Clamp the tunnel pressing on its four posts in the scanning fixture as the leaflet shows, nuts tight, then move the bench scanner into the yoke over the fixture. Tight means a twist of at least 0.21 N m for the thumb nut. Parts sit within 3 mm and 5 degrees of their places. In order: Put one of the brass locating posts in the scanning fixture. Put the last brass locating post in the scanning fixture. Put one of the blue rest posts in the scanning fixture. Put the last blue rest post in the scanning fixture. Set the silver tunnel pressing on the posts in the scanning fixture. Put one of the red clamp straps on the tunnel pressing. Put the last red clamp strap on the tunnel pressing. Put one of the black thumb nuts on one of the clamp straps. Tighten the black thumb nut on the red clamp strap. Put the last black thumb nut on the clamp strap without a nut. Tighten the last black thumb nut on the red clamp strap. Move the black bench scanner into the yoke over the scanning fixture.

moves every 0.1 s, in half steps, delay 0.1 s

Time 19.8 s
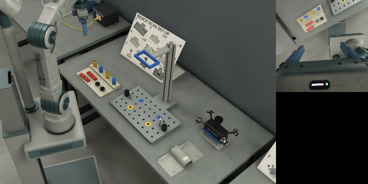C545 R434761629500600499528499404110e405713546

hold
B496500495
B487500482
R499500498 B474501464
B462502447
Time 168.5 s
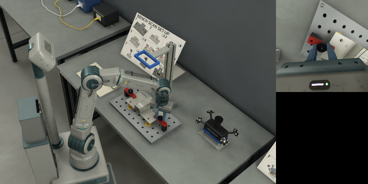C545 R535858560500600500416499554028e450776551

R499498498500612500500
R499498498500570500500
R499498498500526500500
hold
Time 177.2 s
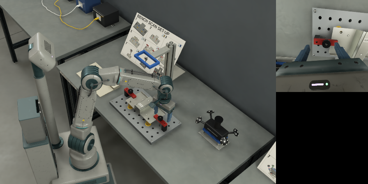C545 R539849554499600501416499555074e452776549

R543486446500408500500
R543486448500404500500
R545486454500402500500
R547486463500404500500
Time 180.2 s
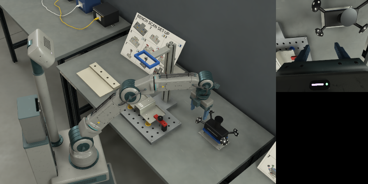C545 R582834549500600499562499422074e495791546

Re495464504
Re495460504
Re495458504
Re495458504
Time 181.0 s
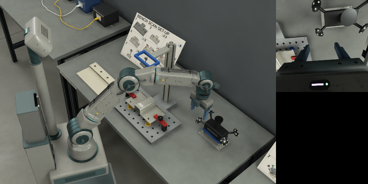C545 R582834549501600499562499422074e494774548

Re503462503
Re503462503
Re503462503
Re504464505
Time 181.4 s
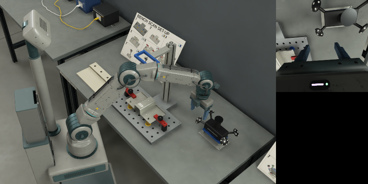C545 R582834549501600499562499422074e494766549

Re505464503
Re505464503
Re505464503
Re508466504
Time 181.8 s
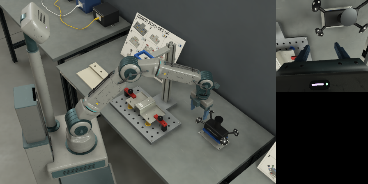C545 R582834549501600499562499422074e495759550

Re508466504
Re508466504
Re508466504
Re508468504
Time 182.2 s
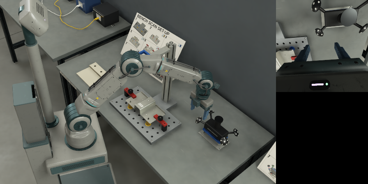C545 R582834549501600499562499422074e497752550

Re510470502
Re510470502
Re508472504
Re508478504
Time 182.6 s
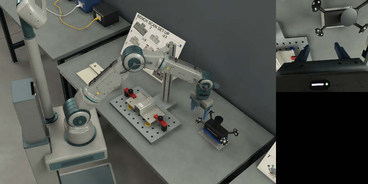C545 R582834549501600499562499422074e499745551

Re507484502
R500498500e504486502
Re504488502
hold
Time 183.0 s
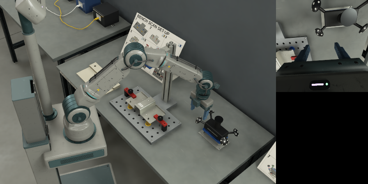C545 R582834549501600499562499422074e500742551

Re503492500
hold
hold
hold
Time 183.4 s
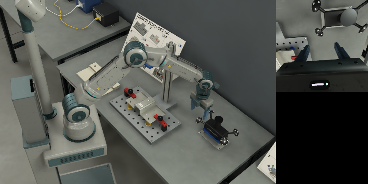C545 R582834549501600499562499422074e501741552

hold
R516498497
R536498493
R561500488
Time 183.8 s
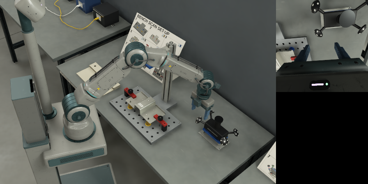C545 R585834548501600499562499422074e503744551

R577498485
R584500485
R581500484
R565500487
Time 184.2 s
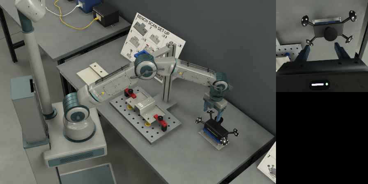C545 R602834545500600499562499422074e515760546

R545500491
R522500498
R507500499
hold
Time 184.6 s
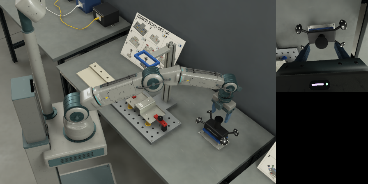C545 R608834544500600499562499422074e520770543

hold
R498522501
R498544504
R498550504
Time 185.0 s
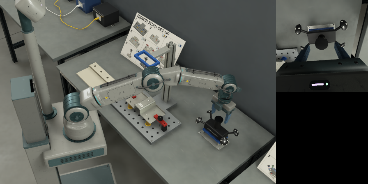C545 R608838544501600499562499422074e520770544

R500540500
R499520498
R500506500
hold
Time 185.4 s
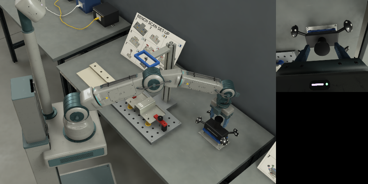C545 R608844544501600499562499422074e521772544

hold
R499500498500500500460
R499500498500500500460
R500498500500500500460
R501498502500500500490
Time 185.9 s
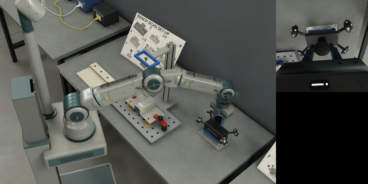C545 R608844544501600500562499422043e521772544

R500496500500500500490
R500486500500500500490
R500470500
R498452501
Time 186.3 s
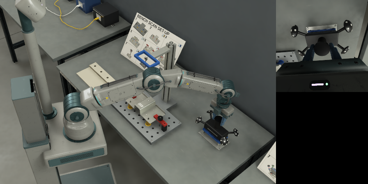C545 R608843544500600499562500422043e521771544

R497444500
R497446500
R500456500
R500472500
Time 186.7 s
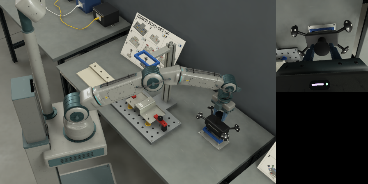C545 R607833544500600499562500422043e520769543

hold
hold
hold
R494472500
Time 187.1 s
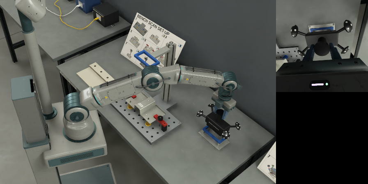C545 R608831544500600499562499422043e520768543

R489446496
R479412494
R470394492
R464380491
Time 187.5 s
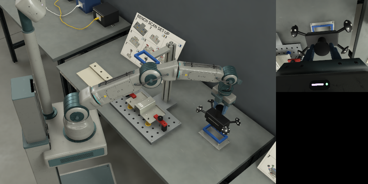C545 R604816543500600499562499422043e516760542

R460376492
R455376493
R448376494
R441378492e451436504
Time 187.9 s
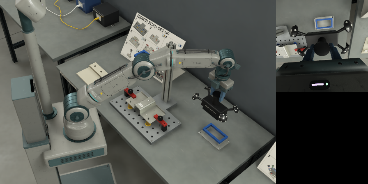C545 R594791542500600499562499422043e507747541

R439380489
R436384489
R433388488
R427390494
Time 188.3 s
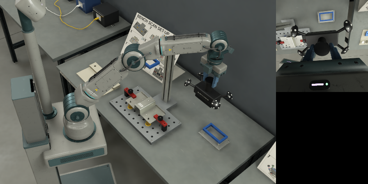C545 R581767539500600499562499422043e497734541

R423394502
R413402515
R407410529
R402426548
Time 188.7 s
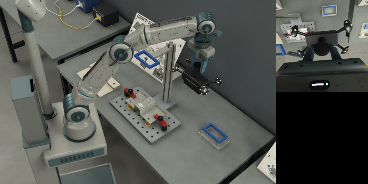C545 R563747542500600499562499421043e482723541

R402442564
R401462578
R403476587
R404488591
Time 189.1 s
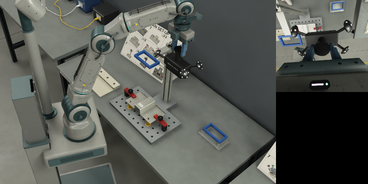C545 R542738558501600499562499422043e462714543

R408492590
R410494591
R413494589
R427500574
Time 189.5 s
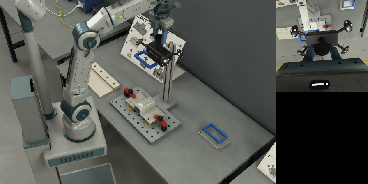C545 R523738577501600499562499421043e449710541

R443508556
R467520533
R486524514
R497516503
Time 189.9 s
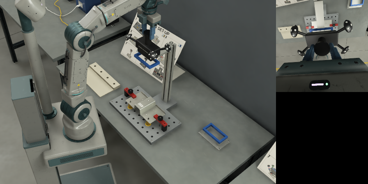C545 R515742585501600499562499422043e444709539

hold
hold
hold
R499498498
R497502497
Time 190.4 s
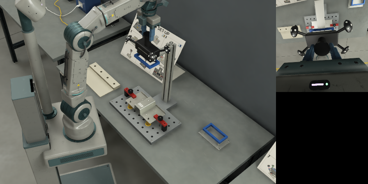C545 R515743585500600499562499422043e444709539

R497506497
R500510497
R500512500
R500510500
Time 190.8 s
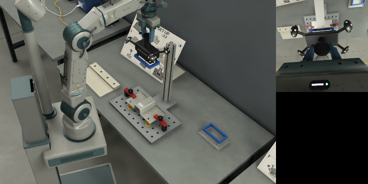C545 R515746585500600499562499422043e443709538

R500506500
hold
hold
hold
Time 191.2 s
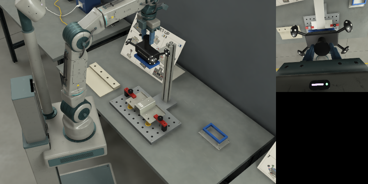C545 R515748585500600500562499422043e443709538

R499502498499502498500
R499508498
R499512498
R500510497
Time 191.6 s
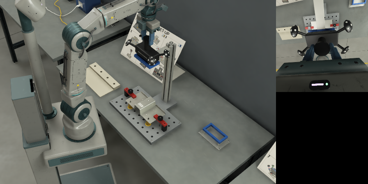C545 R515750585501600499561499421043e442709538

R499510498
R499510498
hold
R500502500
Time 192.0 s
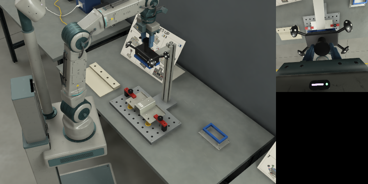C545 R515752585501600499561499421043e442709537

hold
hold
R500506500500500500532
hold
hold
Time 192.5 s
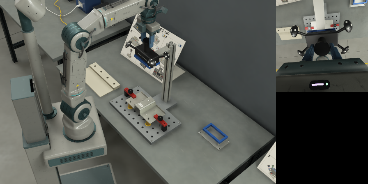C545 R515753585501600500561499421075e442709537

hold
R497488497
R495466497
R484452487
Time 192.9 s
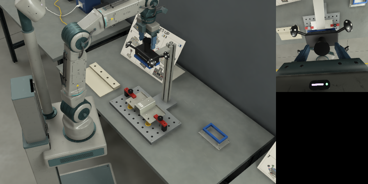C545 R514750585501600500561499421075e442709537

R464452473
R444458455
R428468443
R430478444
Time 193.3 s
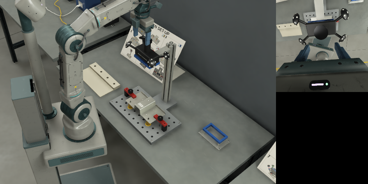C545 R503741576501600500561499421075e433708529

R444486455498500501500
R468492474
R488498489
R497500497
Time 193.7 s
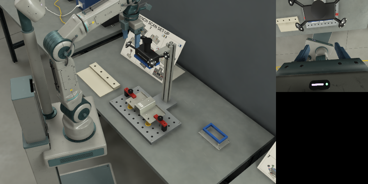C545 R495739570501600499561499421075e427709522

hold
hold
hold
hold
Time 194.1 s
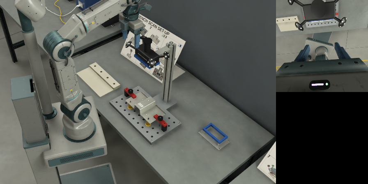C545 R495739570500600499561499421075e427709522

hold
hold
hold
